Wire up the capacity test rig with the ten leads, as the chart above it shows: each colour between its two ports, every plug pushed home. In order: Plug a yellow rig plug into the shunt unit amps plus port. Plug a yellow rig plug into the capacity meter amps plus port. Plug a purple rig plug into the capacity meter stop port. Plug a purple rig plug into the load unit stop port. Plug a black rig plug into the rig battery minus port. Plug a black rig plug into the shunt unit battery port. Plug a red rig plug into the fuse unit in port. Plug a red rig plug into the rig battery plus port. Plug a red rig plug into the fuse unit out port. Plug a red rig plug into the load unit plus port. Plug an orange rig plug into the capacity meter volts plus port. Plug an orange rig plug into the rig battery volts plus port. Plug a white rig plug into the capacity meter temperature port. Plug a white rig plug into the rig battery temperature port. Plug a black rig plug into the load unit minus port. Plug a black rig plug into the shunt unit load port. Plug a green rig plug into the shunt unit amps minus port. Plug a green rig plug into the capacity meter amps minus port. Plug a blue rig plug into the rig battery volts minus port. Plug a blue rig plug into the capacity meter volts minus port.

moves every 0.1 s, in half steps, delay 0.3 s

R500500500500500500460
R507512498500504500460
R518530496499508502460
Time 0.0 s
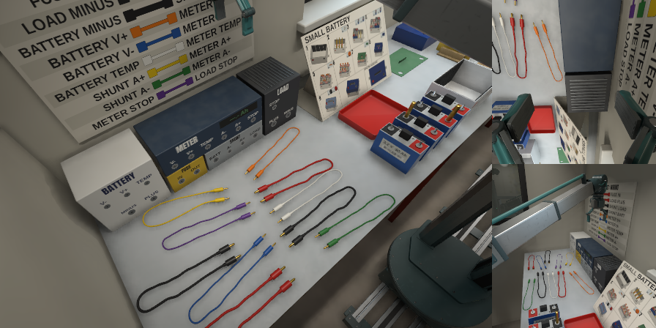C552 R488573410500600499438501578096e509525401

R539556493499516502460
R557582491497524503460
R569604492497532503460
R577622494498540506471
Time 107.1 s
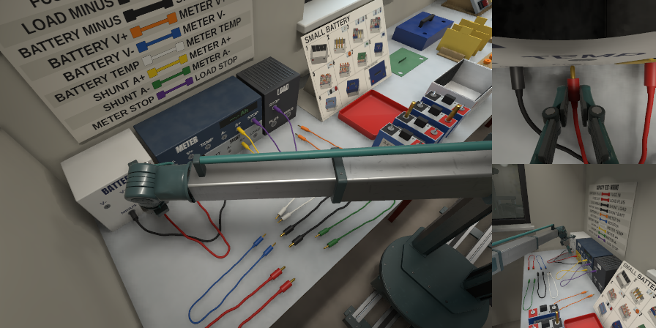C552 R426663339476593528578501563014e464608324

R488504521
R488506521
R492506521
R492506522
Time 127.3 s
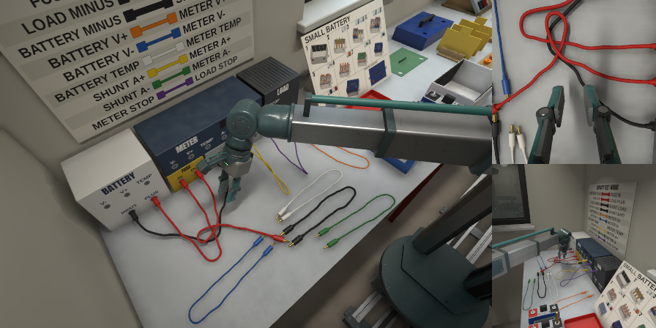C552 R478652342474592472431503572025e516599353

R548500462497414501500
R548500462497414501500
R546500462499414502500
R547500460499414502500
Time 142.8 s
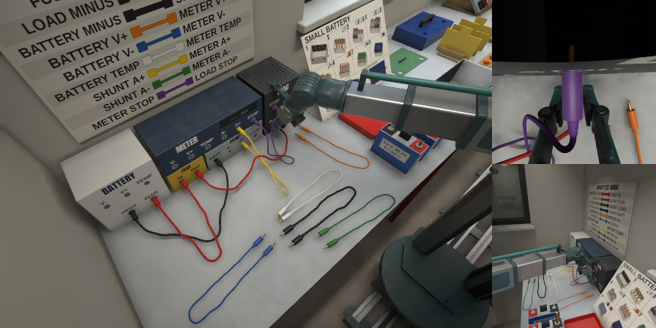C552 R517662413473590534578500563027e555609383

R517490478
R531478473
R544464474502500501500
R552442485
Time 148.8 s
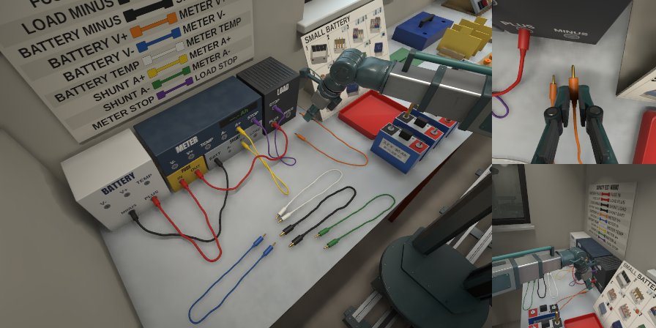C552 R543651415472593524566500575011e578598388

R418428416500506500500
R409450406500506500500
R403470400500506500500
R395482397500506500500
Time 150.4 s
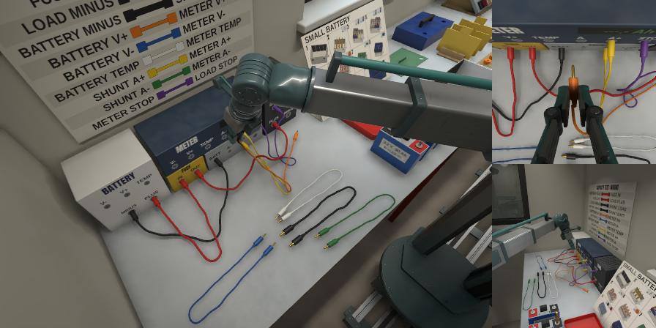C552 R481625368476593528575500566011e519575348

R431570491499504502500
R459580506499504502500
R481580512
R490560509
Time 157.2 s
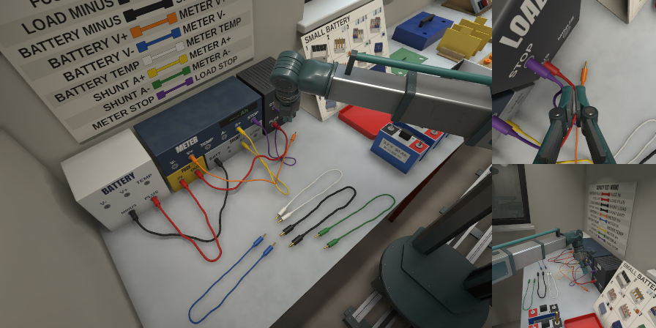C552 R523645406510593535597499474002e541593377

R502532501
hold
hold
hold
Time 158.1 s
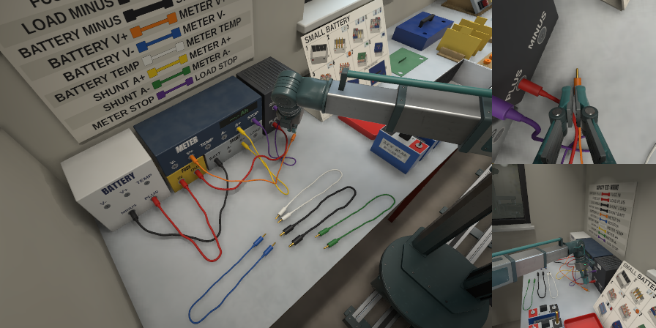C552 R527659408516593533592499460002e541605380

R515540529
R507538515
R502532505
R500526500
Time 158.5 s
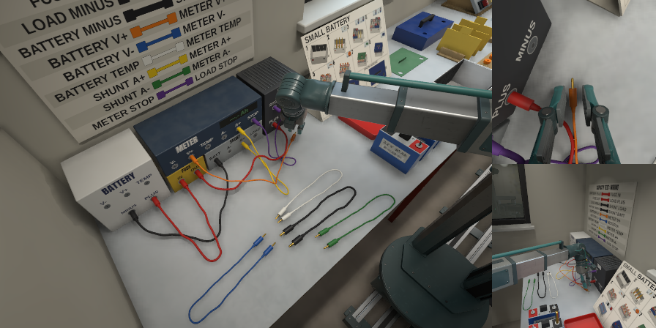C552 R530663412516593533591499459021e545608382

R495518490
R489512477
R483504466
R481500461
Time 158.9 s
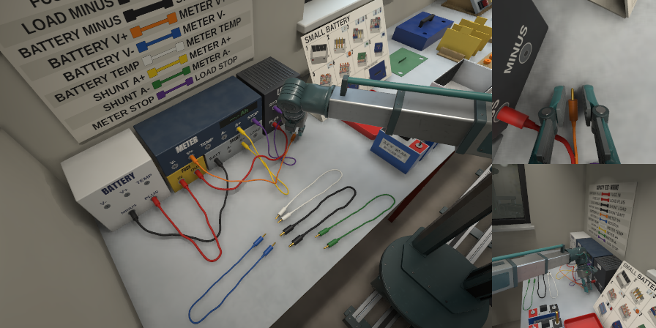C552 R531668413516593534591500459021e545613384

R485502467
R489502479
hold
hold
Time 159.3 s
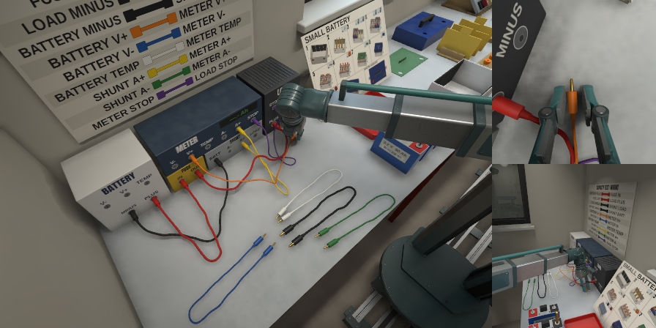C552 R529670410516593534591500459021e544614380

hold
hold
R498502495
R496500492498500499479
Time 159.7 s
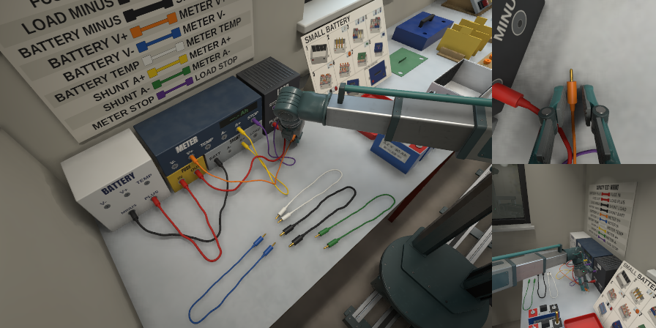C552 R528670407516593534591500458021e543614378

hold
hold
hold
R498500499
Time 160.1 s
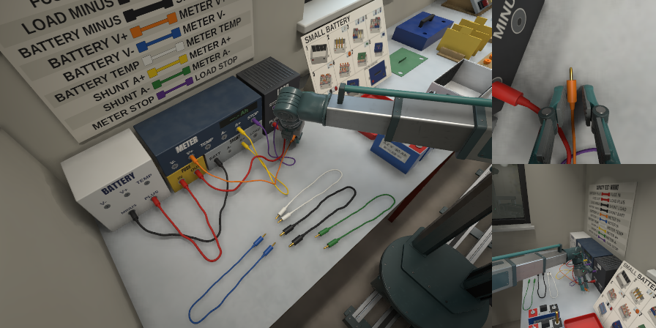C552 R528670407516593534591500458021e543614378

hold
R498498499
R498486499
R498470499
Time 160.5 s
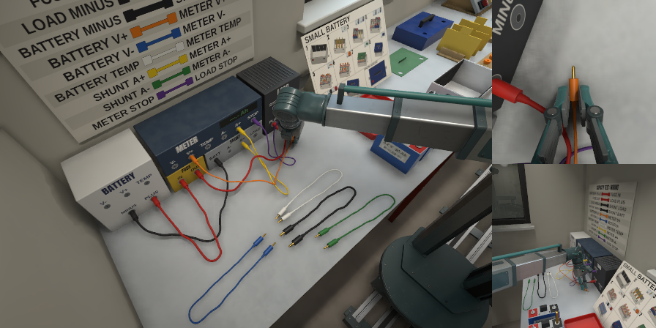C552 R528670406516593533591499458011e542614378

R500452500
R499438502
R501436503
R501442503
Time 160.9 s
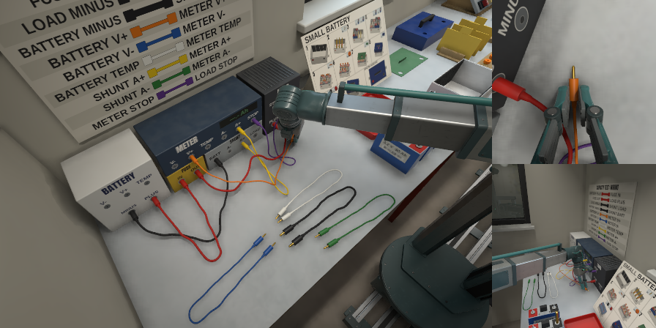C552 R528667406516593533591499458011e542612378

R502460501
R500476500
hold
hold
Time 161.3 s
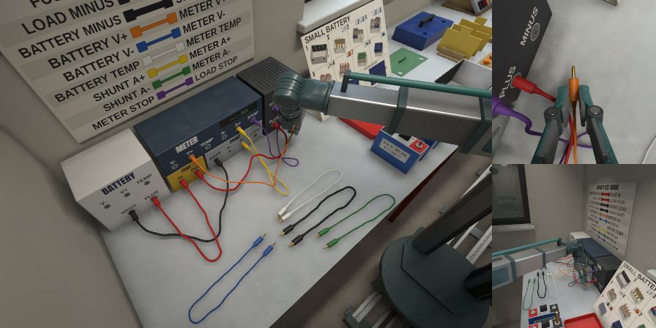C552 R528658406516593533591499458011e542605378

R500500500
hold
R500496500
R502476501
R504448501502498501500
R502414501502496501500
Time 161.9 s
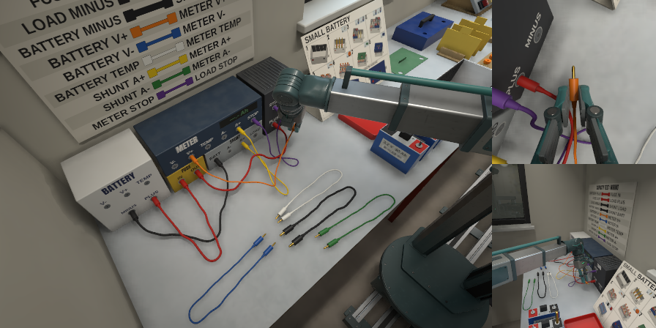C552 R528656406516593533591499458011e542602378

R496386499502494501500
R488364493500492500500
R479350488500490500500
R469350480500488500500
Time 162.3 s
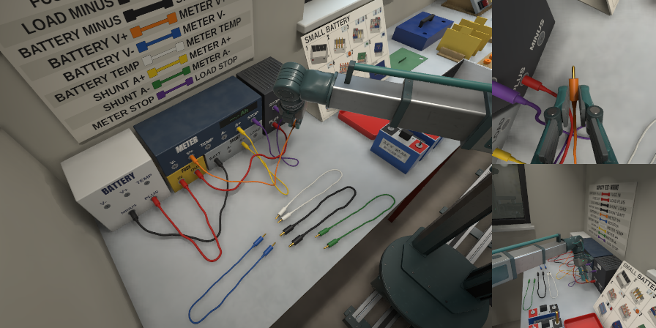C552 R528650406516593534591500459011e543597378

R457356471500486500500
R447374459500486500500
R438390449501484498500
R431410440501484498500
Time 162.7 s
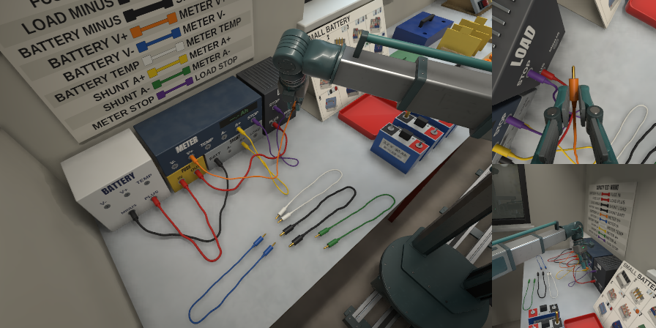C552 R525629405514593534593500463011e541579376

R425426433500482500500
R415442430500480500500
R406454426500480500500
R398466424500478500500
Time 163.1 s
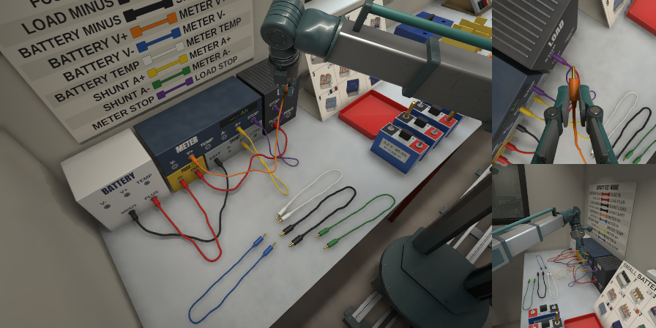C552 R517611398511593536596500471011e534563370

R393476422500478500500
R391484419500476500500
R392488417499476502500
R392492413499474502500
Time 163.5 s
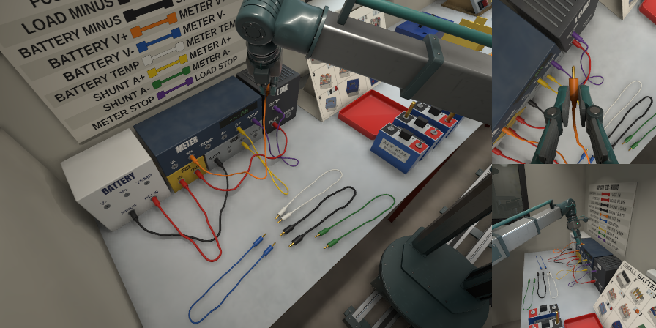C552 R503603387508593537598500481011e523556361

R389498407499474502500
R387500407500472500500
R387502409500472500500
R385504412500472500500
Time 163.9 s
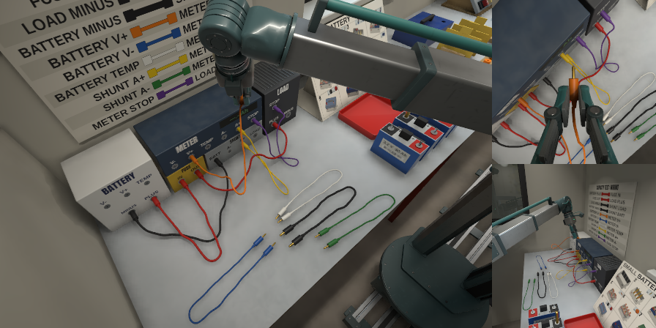C552 R487600375503593538600500493011e510553350

R387506415499472502500
R386512417499472502500
R388518416499472502500
R391524419500472500500
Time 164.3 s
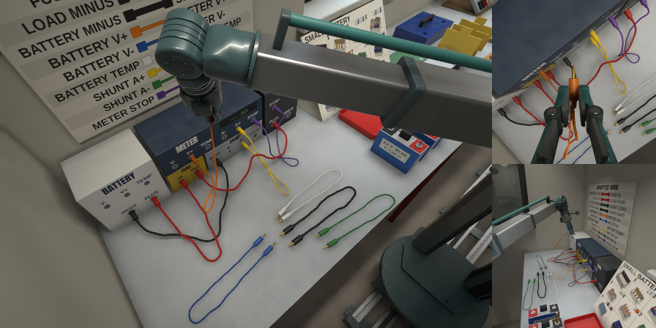C552 R469600361498593538600499508011e496553338

R395530422500472500500
R395536427500470500500
R396542429498470499500
R402550431499470502500
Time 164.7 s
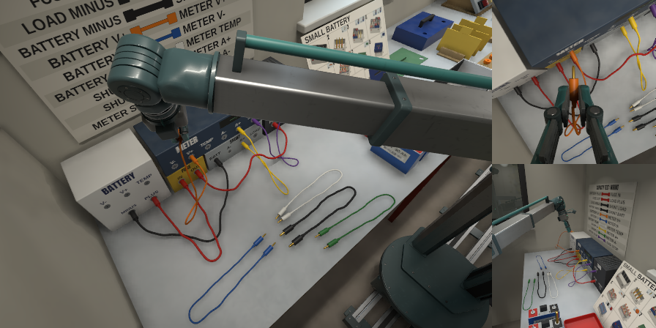C552 R452603349492593537597500522011e482555327

R407558433499472502500
R414572438499472502500
R420586445500472500500
R428600458500472500500
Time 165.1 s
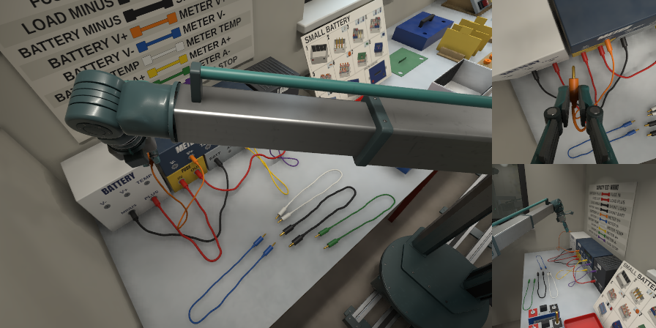C552 R437609338487593535593499537011e469560319

R436606472500472500500
R451610488499474502500
R465608502499476502500
R478594509499482502500
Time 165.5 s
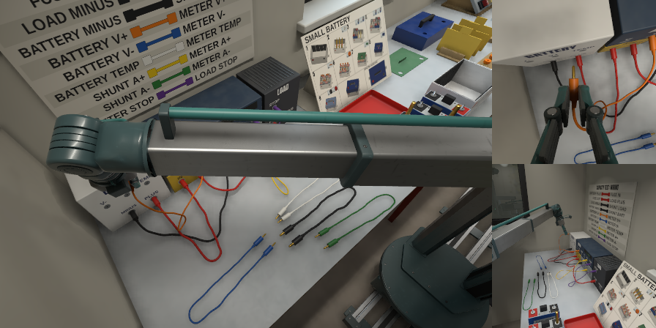C552 R424621329481593533586500550011e459571312

R488574510
R493548506
hold
hold
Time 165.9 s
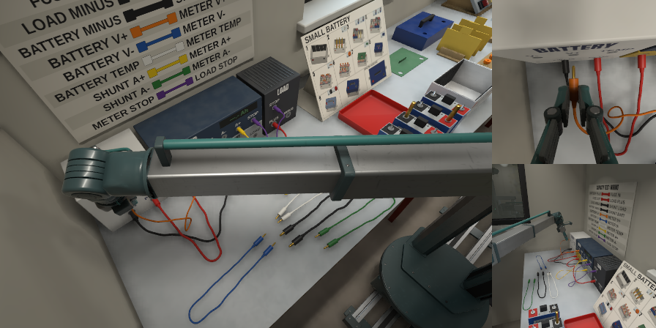C552 R417637328477593530579500561011e456585313

hold
hold
hold
hold
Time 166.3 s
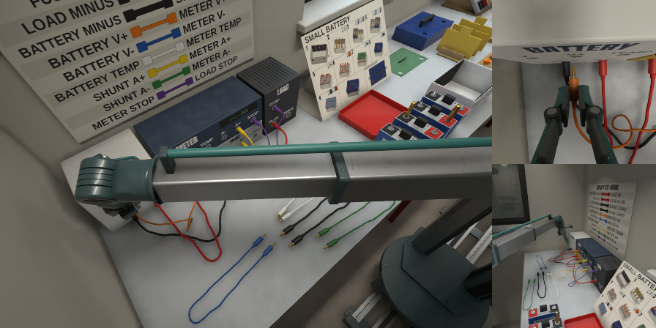C552 R417643329476592529578500563011e455591314

hold
R499500502
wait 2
R500500504
R500500506
R498502512
R497502514
R494502515
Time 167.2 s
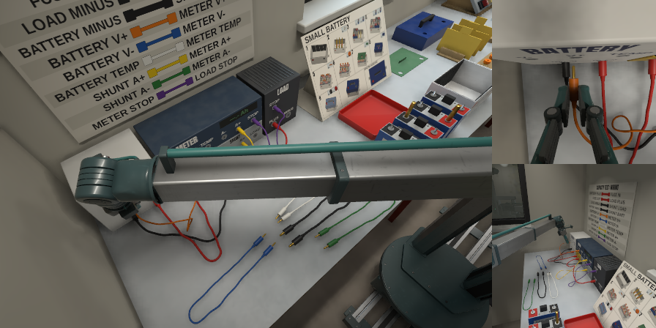C552 R417643329476593529578500563011e455591314

R494502515
R494500515
R494502515
R492500516
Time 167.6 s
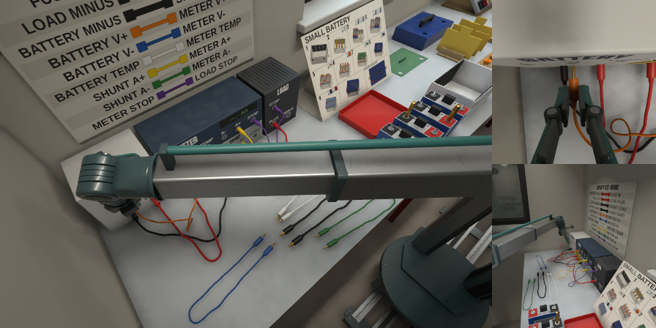C552 R416643331476593529578500563011e455591315

R491502518
R492502521
R495502519
R495502519501502498500
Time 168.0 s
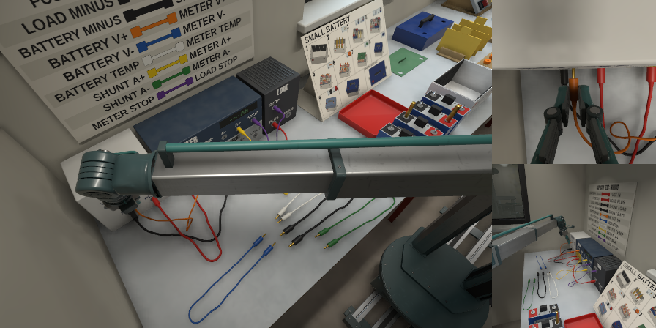C552 R415643333476593529578501563011e454591317

R494502521
R493502525
R494502528
R493502530
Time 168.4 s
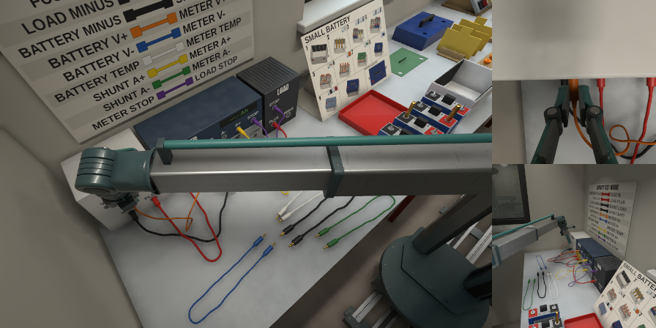C552 R414643334476593528577501563011e453591319

R495504530
R493504531
R499502502500500500500
hold
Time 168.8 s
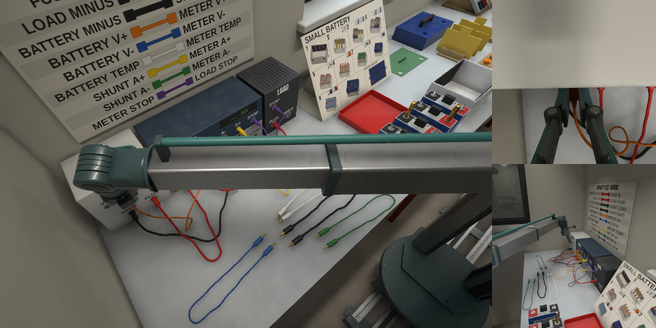C552 R413643335476593527577501564011e452591320

hold
hold
hold
hold
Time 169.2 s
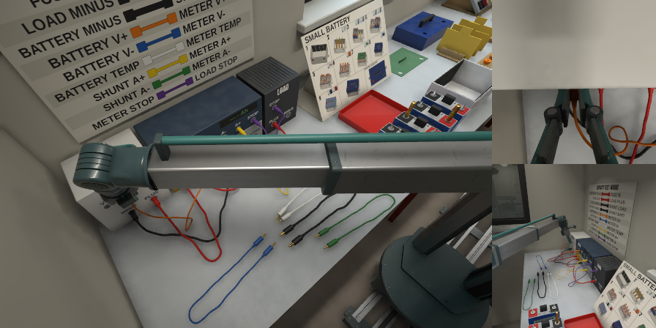C552 R413643335476593527577501564011e452591321

R500500500500500500500 B500500500
hold
hold
hold
R500500500
hold
R500500500
hold
R500500500500500500515
R500500500500500500512
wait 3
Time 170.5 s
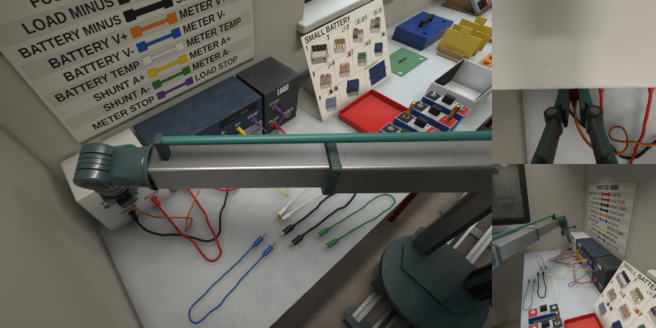C552 R413643335476593527577502564011e452590320

hold
R501494498
R507476492502500501500
R516458485502498501500
R537456482502488501500
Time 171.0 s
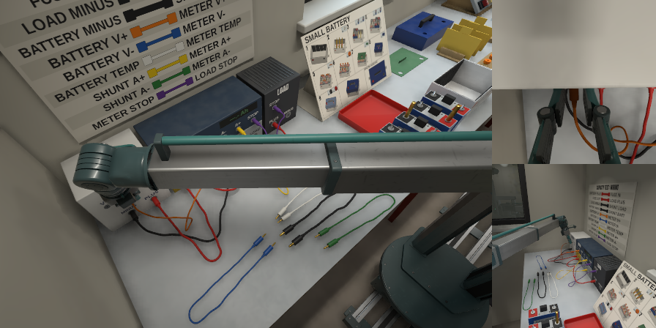C552 R413643335476593527577502564023e452590320

R559466484500476500483
R584486491500464500500
R603502498500454500500
R618516505500448500500
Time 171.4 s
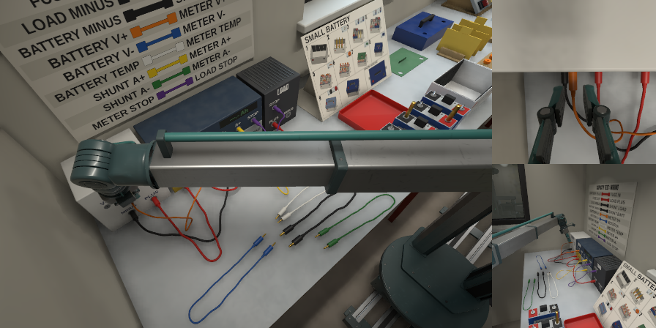C552 R416638333475593527575501566023e454587319

R624524510499444502500
R625526513499442502500
R624522516499442502500
R623514514500442500500
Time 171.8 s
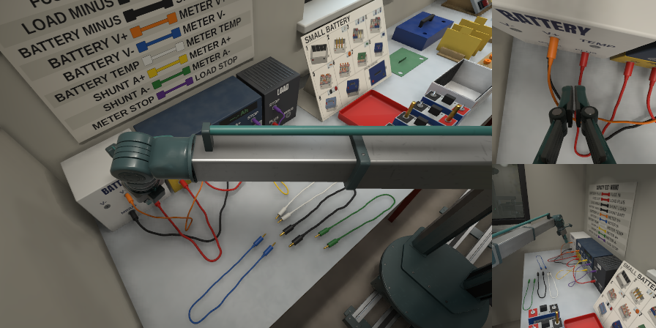C552 R432638332470593520558501582002e471586320

R623510514500442500500
R624508512500442500500
R622510511499442502500
R620512511499442502500
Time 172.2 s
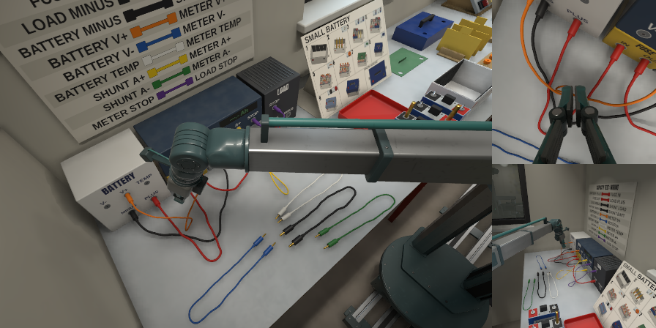C552 R451641334464593510531502595002e493589327

R617514512499442502500
R615520511500442500500
R614526510500442500500
R614534510500442500500
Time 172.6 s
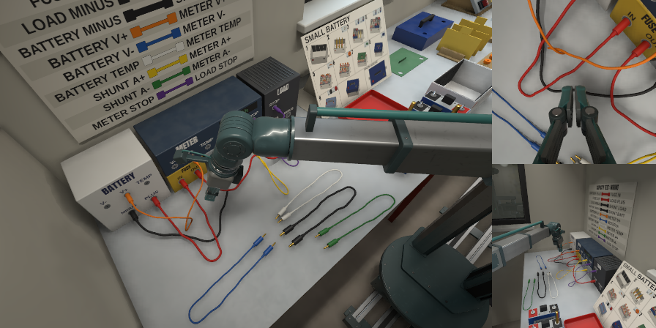C552 R470643336462593498500502600002e513590334

R616538509500442500500
R616540509500442500500
R612540508499442502500
R607538506499442502500
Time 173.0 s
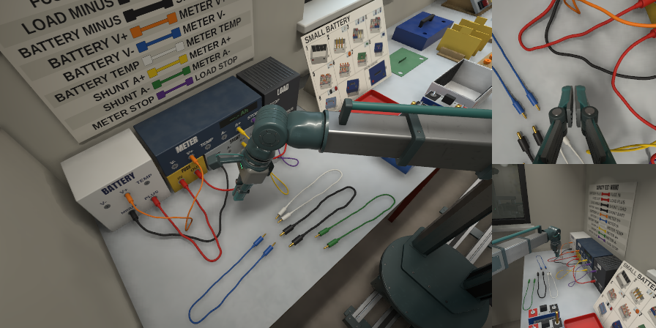C552 R488647337464592487470502595002e530594340

R599538505499442502500
R588536505500446500500
R571534503500454500500
R548526503
